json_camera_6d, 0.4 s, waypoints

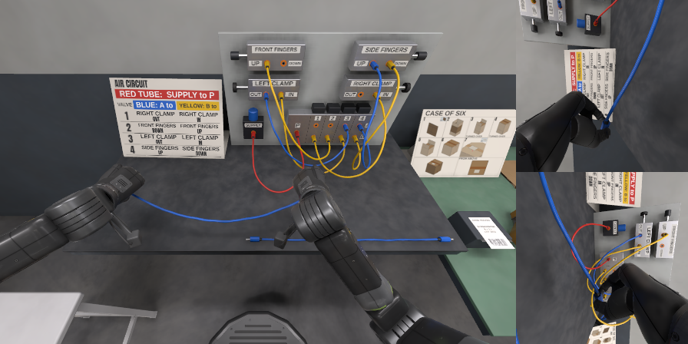R 163 52 577, 61 20 77, -47 -69 55, 2, tips 14 34 124, 16 59 126, 7 45 63, -10 42 57, -22 41 51. L -364 49 580, -60 19 78, -49 68 -54, 2, tips 14 -34 125, 16 -58 126, 6 -45 63, -10 -42 56, -22 -42 51. Base. Head 0 48. Camera 619, 0 -67 -74
{"right": {"position": [0.163, 0.052, 0.577], "rotation": [-0.640, 0.693, 0.332, -0.466, -0.694, 0.549], "gripper": 0.002, "thumb": [0.014, 0.034, 0.124], "index": [0.016, 0.059, 0.126], "middle": [0.007, 0.045, 0.063], "ring": [-0.010, 0.042, 0.057], "little": [-0.022, 0.041, 0.051]}, "left": {"position": [-0.364, 0.049, 0.580], "rotation": [0.633, 0.705, 0.320, -0.486, 0.684, -0.544], "gripper": 0.002, "thumb": [0.014, -0.034, 0.125], "index": [0.016, -0.058, 0.126], "middle": [0.006, -0.045, 0.063], "ring": [-0.010, -0.042, 0.056], "little": [-0.022, -0.042, 0.051]}, "base": [0.000, 0.000, 0.000], "head": [0.000, 0.838]}

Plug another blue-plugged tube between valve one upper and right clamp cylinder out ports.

{"right": {"position": [0.136, 0.003, 0.550], "rotation": [-0.546, 0.808, 0.223, -0.681, -0.583, 0.444], "gripper": 0.000, "thumb": [0.016, 0.049, 0.120], "index": [0.018, 0.044, 0.121], "middle": [0.007, 0.045, 0.063], "ring": [-0.010, 0.042, 0.056], "little": [-0.022, 0.041, 0.051]}, "left": {"position": [-0.362, -0.001, 0.553], "rotation": [0.531, 0.821, 0.212, -0.701, 0.566, -0.435], "gripper": 0.000, "thumb": [0.018, -0.061, 0.113], "index": [0.021, -0.030, 0.112], "middle": [0.006, -0.045, 0.063], "ring": [-0.011, -0.042, 0.056], "little": [-0.021, -0.042, 0.051]}, "base": [0.000, 0.000, 0.000], "head": [-0.001, 0.837]}
